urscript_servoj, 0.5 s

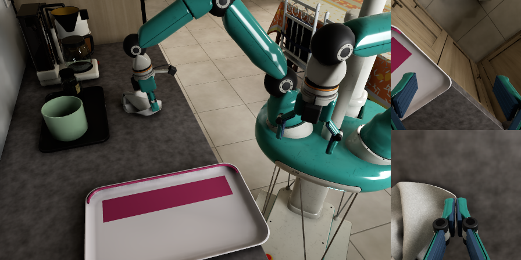R joints 53 16 89 -14 69 -1, 279 -571 42, -11 13 -99, 73 68 0, 2. L joints -42 35 72 -14 86 45, 436 -49 202, -1 -1 -100, -1 100 -1, 96. Torso joints 521. Camera 1006 -13 659, -69 -37 -63, -47 88 -1
servoj([0.9302, 0.2774, 1.5592, -0.2419, 1.2030, -0.0166]) # right
rq_move(251) # right
servoj([-0.7258, 0.6091, 1.2650, -0.2508, 1.5062, 0.7823]) # left
rq_move(0) # left
set_torso([0.521])

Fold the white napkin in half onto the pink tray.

servoj([0.8056, 0.0401, 1.6635, -0.2107, 1.2031, 0.3478]) # right
rq_move(255) # right
servoj([-0.6176, 0.6217, 1.3008, -0.0006, 1.4054, 0.9228]) # left
rq_move(64) # left
